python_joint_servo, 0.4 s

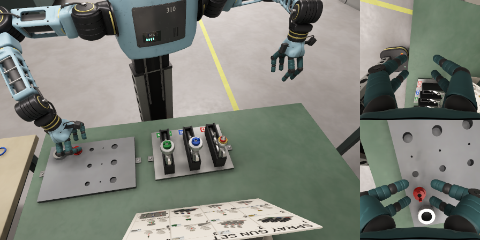R joints 85 114 -114 122 -87 56 -152, 284 -409 43, 13 28 -95, 91 -43 0, 35, tips 19 -26 110, 19 25 109, -19 25 110, -19 -25 110. L joints 63 95 -56 121 -86 90 21, 380 399 216, 9 -1 -100, 99 -9 9, 49, tips 19 33 131, 19 -33 131, -19 -33 131, -19 33 131. Torso joints 769. Base. Camera 830 -237 715, -59 26 -77, 40 92 1
right.servo_j([1.490, 1.988, -1.995, 2.135, -1.514, 0.970, -2.661])
right.gripper.move(0.035)
right.move_thumb(0.019, -0.026, 0.110)
right.move_index(0.019, 0.025, 0.109)
right.move_middle(-0.019, 0.025, 0.110)
right.move_ring(-0.019, -0.025, 0.110)
left.servo_j([1.091, 1.663, -0.969, 2.104, -1.499, 1.570, 0.365])
left.gripper.move(0.049)
left.move_thumb(0.019, 0.033, 0.131)
left.move_index(0.019, -0.033, 0.131)
left.move_middle(-0.019, -0.033, 0.131)
left.move_ring(-0.019, 0.033, 0.131)
torso.move(0.769)
base.move(0.000, 0.000, 0.000)

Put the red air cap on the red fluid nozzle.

right.servo_j([1.475, 1.968, -2.028, 2.103, -1.516, 0.925, -2.685])
right.move_middle(-0.019, 0.026, 0.110)
right.move_ring(-0.019, -0.026, 0.110)
left.move_index(0.019, -0.034, 0.131)
